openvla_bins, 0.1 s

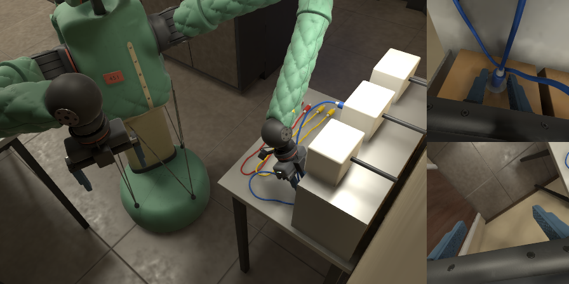R -208 65 714, 10 64 76, 89 -40 22, 110. L 276 136 1045, 47 78 41, 65 -62 44, 32. Base. Camera 974, -10 -64 -76

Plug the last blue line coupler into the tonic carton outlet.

128 128 128 128 128 128 255 128 128 128 128 128 128 75 128 128 128
